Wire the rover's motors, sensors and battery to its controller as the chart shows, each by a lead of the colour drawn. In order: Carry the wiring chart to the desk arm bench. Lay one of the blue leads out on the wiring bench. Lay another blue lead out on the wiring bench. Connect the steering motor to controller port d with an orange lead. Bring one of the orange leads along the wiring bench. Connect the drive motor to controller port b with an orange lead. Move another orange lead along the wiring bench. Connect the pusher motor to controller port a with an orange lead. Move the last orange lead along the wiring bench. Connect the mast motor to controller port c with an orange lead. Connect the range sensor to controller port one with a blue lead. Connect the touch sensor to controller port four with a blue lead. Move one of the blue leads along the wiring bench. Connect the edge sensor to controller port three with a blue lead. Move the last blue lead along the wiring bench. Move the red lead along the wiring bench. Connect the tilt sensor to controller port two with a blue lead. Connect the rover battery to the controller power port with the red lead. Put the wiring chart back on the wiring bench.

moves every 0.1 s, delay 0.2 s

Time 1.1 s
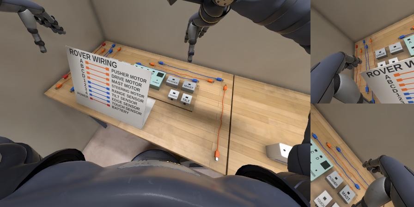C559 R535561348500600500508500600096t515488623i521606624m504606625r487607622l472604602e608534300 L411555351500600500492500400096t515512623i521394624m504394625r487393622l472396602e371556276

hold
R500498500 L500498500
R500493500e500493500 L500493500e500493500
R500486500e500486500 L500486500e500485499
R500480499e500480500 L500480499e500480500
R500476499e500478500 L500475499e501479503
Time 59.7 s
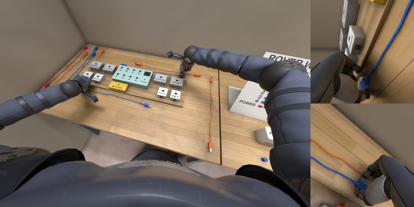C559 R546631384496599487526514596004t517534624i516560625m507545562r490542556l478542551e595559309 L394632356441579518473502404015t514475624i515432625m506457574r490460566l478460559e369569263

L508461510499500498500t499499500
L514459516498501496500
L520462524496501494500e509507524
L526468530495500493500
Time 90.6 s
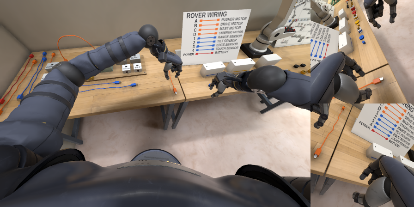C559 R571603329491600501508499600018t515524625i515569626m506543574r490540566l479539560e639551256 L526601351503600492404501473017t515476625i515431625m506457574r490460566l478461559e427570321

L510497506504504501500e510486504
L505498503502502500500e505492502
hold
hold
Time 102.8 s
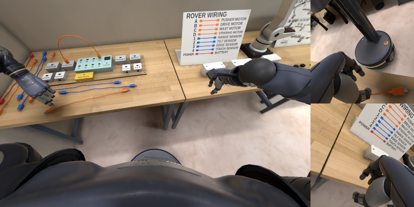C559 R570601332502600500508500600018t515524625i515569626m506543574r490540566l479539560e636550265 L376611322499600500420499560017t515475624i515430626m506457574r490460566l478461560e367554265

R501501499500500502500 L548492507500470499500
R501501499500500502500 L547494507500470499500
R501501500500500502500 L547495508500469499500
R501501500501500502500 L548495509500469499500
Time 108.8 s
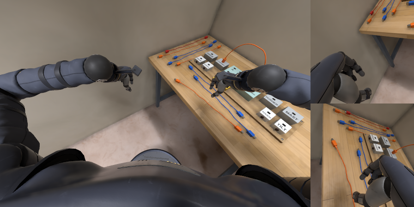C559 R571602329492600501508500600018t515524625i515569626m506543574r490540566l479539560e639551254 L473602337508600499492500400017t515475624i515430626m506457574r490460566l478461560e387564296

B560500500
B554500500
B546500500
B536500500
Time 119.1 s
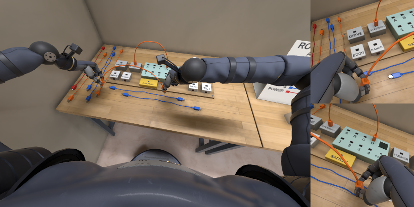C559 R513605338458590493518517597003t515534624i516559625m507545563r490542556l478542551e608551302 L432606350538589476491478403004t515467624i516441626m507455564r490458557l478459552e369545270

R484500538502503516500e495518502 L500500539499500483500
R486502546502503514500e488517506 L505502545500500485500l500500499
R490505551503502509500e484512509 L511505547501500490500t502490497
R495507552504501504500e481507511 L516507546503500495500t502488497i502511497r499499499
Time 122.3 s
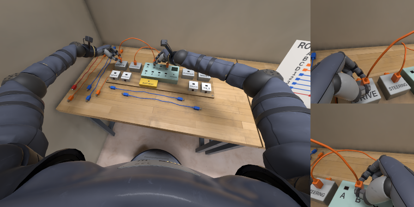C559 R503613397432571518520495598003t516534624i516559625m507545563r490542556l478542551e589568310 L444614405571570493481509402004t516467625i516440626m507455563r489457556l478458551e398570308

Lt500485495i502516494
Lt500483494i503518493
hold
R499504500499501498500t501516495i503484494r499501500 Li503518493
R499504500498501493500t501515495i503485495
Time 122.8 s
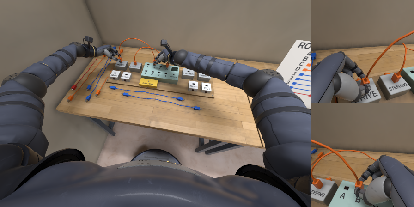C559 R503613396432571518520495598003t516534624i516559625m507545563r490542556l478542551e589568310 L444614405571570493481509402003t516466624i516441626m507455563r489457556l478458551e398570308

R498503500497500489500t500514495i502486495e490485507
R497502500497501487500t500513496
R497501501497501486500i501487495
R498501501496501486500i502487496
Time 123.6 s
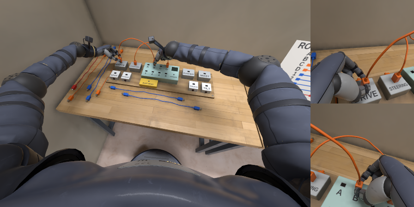C559 R503613396456589514521495598003t516534624i516560626m507545563r490543556l478542551e581559314 L444614405572570493481509402003t516466624i516441626m507455563r489457556l478458551e398570308

hold
hold
hold
R500506500 L499506500
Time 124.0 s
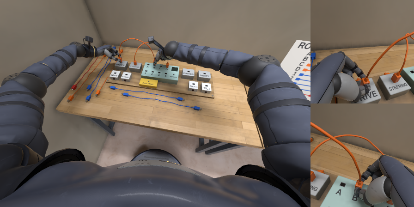C559 R503613396456589514521495598003t516534624i516560626m507545563r490543556l478542551e581559314 L445614405571570493481509402003t516466624i516441626m507455563r489457556l478458551e398570308

R499510500t502520493i504479492m500500501r500500501 L499510499t501473489i505527488m500500501
R500513500t503531486i506469484l501500501 L499513499t502465483i507534481
R500514500t503535483i506466481e498502500 L499514500t503465483i507535481
R501516500i505466481r500500499l500500499 L500516500
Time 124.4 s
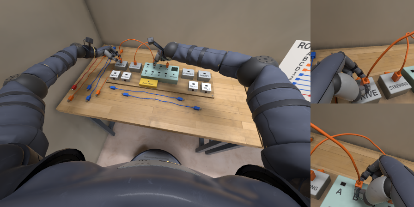C559 R502614396456589514521495598003t517534624i518559626m507545563r490543557l478542551e580560315 L444615405572569493481510402002t516466624i516441626m507455563r489457556l478458551e398571308

R501518501m500500499l500500499 L500518500m500500499
R501518501t503534483 L500516500
hold
hold
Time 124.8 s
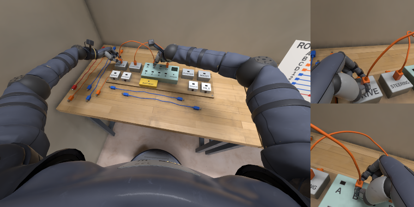C558 R503616397455588515521494598002t517535624i516559625m507545563r490543556l478542551e580560315 L444617405572569494481510402002t517465624i516441626m507455563r489457556l478458551e399572309

R500507500499500499500t502531486i506468484 L500506500499500501500t500470486i506533483
R500500500500500500500t501521492i504478491 L500500500500500500500t499479492i503524490
R500499501t500507498i501492498 L500499500t500493498i501508498
Rt500499500i499500500 Lt501500500i499499500
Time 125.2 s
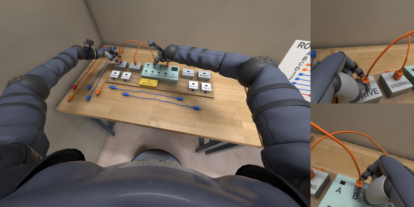C559 R503616396455588515521494598002t517535624i516559626m507545563r490542556l478542551e580560315 L444617405572569494481510402002t517465624i516441626m507455563r489457556l478458551e399572308

R500500500t500499500i499502500 Lt500501500i497498500
Rt501498499i500503499 Lt500503499i499498499
Rt500497499i500504499 Lt500504499i499497499
Rt499494500i499505500m500499505r500500503l500498504 L501500500t499506500i499494499m500501505r500501502l500501501
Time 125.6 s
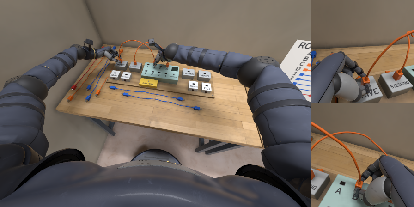C559 R503615396455588515521494598006t517532624i516562626m507545563r490542556l478542551e581560314 L444616404572569494481511402005t517467624i517438627m507455563r489457556l478458551e398572307

Rm500499506r500499504l500499503 Lt498504501i499496500m500502507r500502506l501502505
Rt499497501m500499505r500498507l501498506 Lm499501509r500501505l501501504
Rl501499504 L499500500m499500506
Rm500500502r500501503l500500503 Lm500500502r500500502l500500502
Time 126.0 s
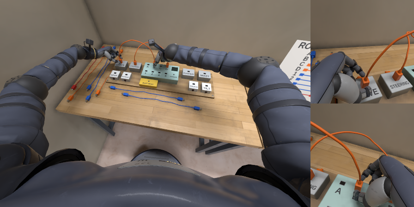C559 R503616396455588515521494598013t516527624i515567626m507543568r490542560l478540554e581560314 L444616404572569494481511402013t516473624i516433626m507457568r490459560l478460554e398572307

Rm500500502r500500502l500500502 Lm500499502
Rm500500502r500500502 Lr500500502l500500502
Rm500500502 Lr500500502
Rm500500502r500499501l501500501 Lm500500501l501500502
Rm499500502 Lr500500502
Rm499500502 L501500500r500501501
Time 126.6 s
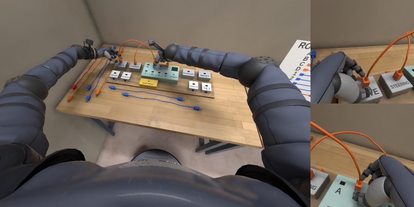C559 R503616396455588515521494598014t516526625i515567626m507543572r490540566l479539559e581560314 L444617404572569494481511402013t515473625i515433626m506457574r490459565l479460559e398572307

Ll500501501
Rm500501502 Lr500501501
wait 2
R509494496501499506500t499498500i500502500 L488493499507500499500t500503500i500498500
R517488490502499511500 L476488496515500497500
R515489477502500509500 L476489482516500498500e475519468
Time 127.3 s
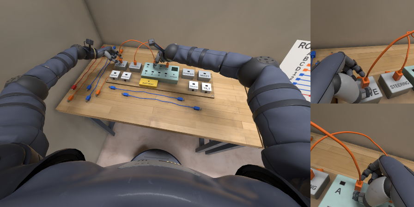C559 R503616396455588515521494598014t516526625i515567626m506544574r490540566l479539560e581560314 L444617404572569494481511402013t515473625i515433626m506457574r490460566l478461560e398572307

R505491464501500504500 L482492468513499500500e467516458
R496494453500500500500 L485493457508498502500e461500452
R492495447499499497500 L490493450503498505500e461483453
R492496445498499495500e510494496 L494495447499499507500e465473455
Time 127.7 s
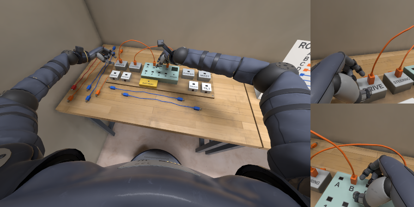C559 R507611387445582516521494598017t515525625i515569626m506544575r490540566l479539560e594562308 L435613397573568508482531407017t515476625i516431626m506457574r490460566l478461560e388577293

R495496447498499494500e508492497 L496496449497498508500
R505496452498498492500 L504495453496498509500
R517495458497498491500 L512493457495497510500
R526496466497498492500 L518494464495497510500
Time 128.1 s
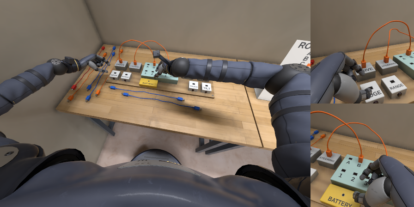C559 R505609364450585515519494598017t515525625i515569626m506544575r490540566l479539560e600560306 L431610376565575511482530406017t515476625i516431626m506457574r490460566l478461560e372567274

R530496475498498493500e524487485 L521494472496498510500
R531496480498498493500e523486484 L521495478497498509500
R536497482497498492500e526485480 L525495478496497510500
R544496481497498491500e531484473 L531495476495497512500
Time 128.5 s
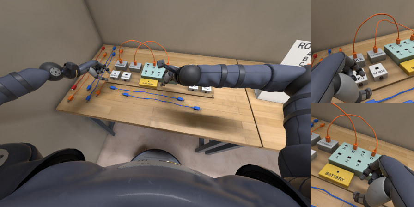C559 R516607348461591511516495599017t515525625i515569626m506544575r490540566l479539560e611555299 L439608359551585509482521404017t515476625i516431626m506457574r490460566l478461560e367555265

R550495481497498491500 L535493478496496513500
R552495483497498491500 L535492480496496513500
R552495485498498491500 L535493482496496512500
R551496485498498491500e527490457 L535495483496496512500
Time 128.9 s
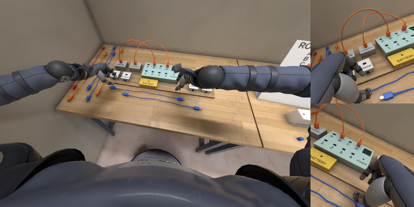C559 R534605340471595507513497599017t515525625i515569626m506544575r490540566l479539560e622550289 L450606350537593506484513402017t515476625i516431626m506457574r490460566l478461560e369556268

R549496486497498492500 L535495484496496511500
R547496488497498493500 L533495485496497511500
R541497490498498493500 L528496488497498510500
R534497492499499494500 L523497491497498508500
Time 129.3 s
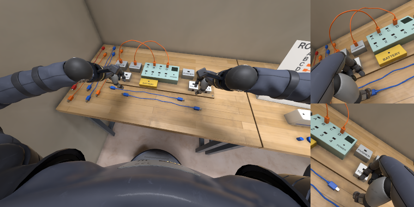C559 R556604334483599503510498599017t515525625i515569626m506544575r490540566l479539560e634546270 L464604342521598503489505401017t515476625i516431626m506457574r490460566l478461560e376561285

R521498495499499496500 L514498494498498505500
L505499497
hold
R499500500
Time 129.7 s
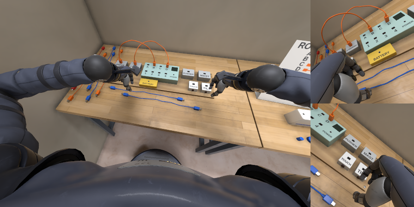C559 R571603330491600501507500600017t515525625i515569626m506544575r490540566l479539560e639547257 L474602337509600500492500400017t515476625i516431626m506457574r490460566l478461560e387564299

R500500499 L501500500
R501500499 L501500500
R500500500 L500500500 B500500501
B500500508
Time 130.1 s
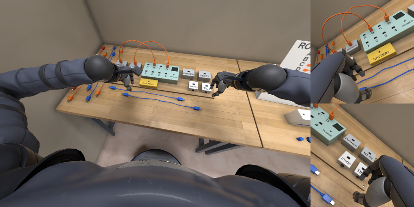C559 R571603330492600501507500600017t515525625i515569626m506544575r490540566l479539560e639547257 L474602337509600499492500400017t515476625i516431626m506457574r490460566l478461560e388564300

B500500521
L499500500 B500500535
L498500500 B500500547
R498500501 B500500557
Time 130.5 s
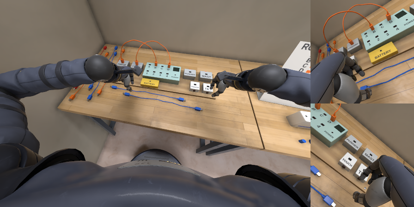C559 R571603330491600501507500600017t515525625i515569626m506544575r490540566l479539560e639547257 L474602337509600499492500400017t515476625i516431626m506457574r490460566l478461560e387564300

B500500565
B500500570
L499500499 B500500574
B500500575
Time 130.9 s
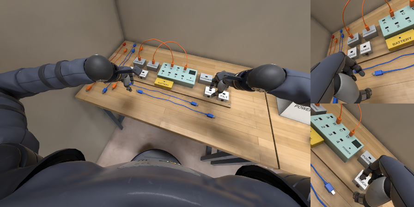C559 R571603330492600501507500600017t515525625i515569626m506544575r490540566l479539560e639547257 L473602337509600499492500400017t515476625i516431626m506457574r490460566l478461560e387564299

B500500574
B500500570
B500500565
B500500556
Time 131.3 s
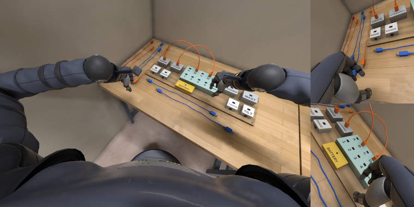C559 R571603330492600501507500600017t515525625i515569626m506544575r490540566l479539560e639547257 L473602337509600499492500400017t515476625i516431626m506457574r490460566l478461560e387564299

B500500546
L501500500 B500500534
R501500499 B500500522
hold
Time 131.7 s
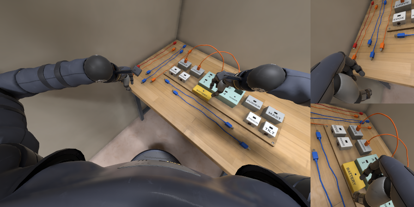C559 R571603330492600501507500600017t515525625i515569626m506544575r490540566l479539560e639547257 L473602337509600499492500400017t515476625i516431626m506457574r490460566l478461560e387564299

R502500499 L502499500
hold
hold
hold
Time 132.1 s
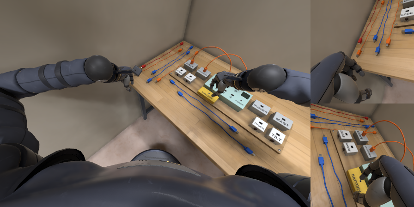C559 R571603330492600501507500600017t515525625i515569626m506544575r490540566l479539560e639547257 L474602337509600499492500400017t515476625i516431626m506457574r490460566l478461560e388564299

hold
R487501508500497500500 L495496503500500501500
R473502516500494499500 L489492507
R463502523500492499500 L484490510500500502500
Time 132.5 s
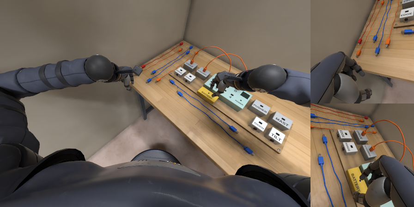C559 R571603330492600501507500600017t515525625i515569626m506544575r490540566l479539560e639547257 L474602337509600499492500400017t515476625i516431626m506457574r490460566l478461560e388564299

R457502526501491499500 L482488510500500502500
R455502527501491499500e472496549 L481487506500500502500
R455503527500490499500e468495547 L481487501500500502500
R455503527501490499500e467498542 L481487499501500502500
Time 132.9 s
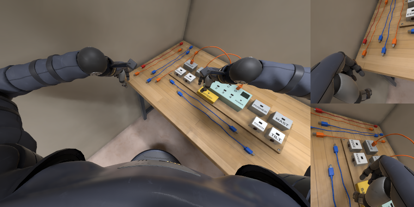C559 R557604339493600500496500600017t515525625i515569626m506544575r490540566l479539560e632546274 L468598341506600499492500400017t515476625i516431626m506457574r490460566l478461560e385561296

R455504527501490499500e466500538 L480487499500500502500
R455504528501490499500 L480487499500500503500
R455504527501490500500 L481487499
R456504527501490500500 L481488498500500502500
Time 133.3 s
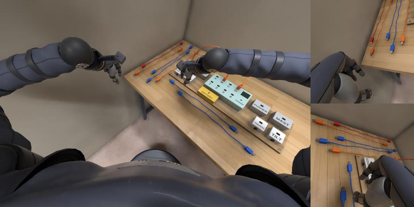C559 R537605351495600499481500598017t515525625i515569626m506544575r490540566l479539560e618544293 L459592341503600500492500400017t515476625i516431626m506457574r490460566l478461560e379557291

R456505527501490499500e460503526 L480487498500500502500
R455506527501491499500e457501524 L480488498500500503500
R455506528501491499500 L480488498500500503500
R456507528501490499500 L481488497500500502500
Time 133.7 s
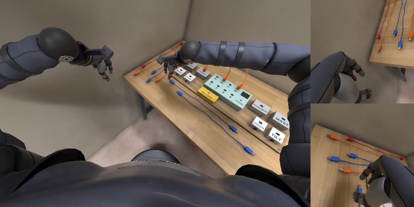C559 R515608364497600499465500594017t515525625i515569626m506544575r490540566l479539560e595546309 L449586340499600500492500400017t515476625i516431626m506457574r490460566l478461560e374553283

R456508527501490499500 L481488497500500502500
R456509527501490500500 L481489496500500503500
R457510527501490500500e449512509 L481489497e493492483
R460512526502491499500e449515504 L482491498500500502500
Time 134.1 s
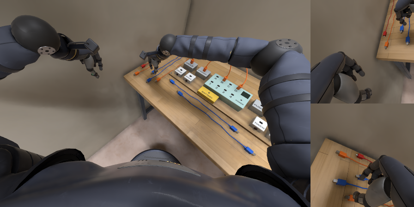C559 R498610375499600499453501588017t515525625i515569626m506544575r490540566l479539560e580549315 L442581339496600500492500400017t515476625i516431626m506457574r490460566l478461560e372551277

R464513523502492499500e451523499 L484492498500500502500
R472516518501493500500e456524497 L488494499500500502500
R480515515501495500500 L491496500
R490509509501497500500
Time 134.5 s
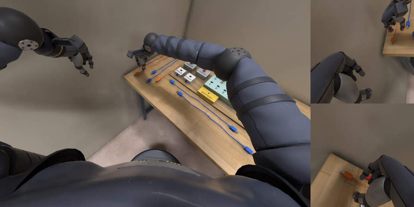C559 R480616385500600499441501581017t515525625i515569626m506544575r490540566l479539560e557557317 L434578338493600500492500400017t515476625i516431626m506457574r490460566l478461560e369549271

R497503503501499500500 L499499500
L500500500
hold
hold
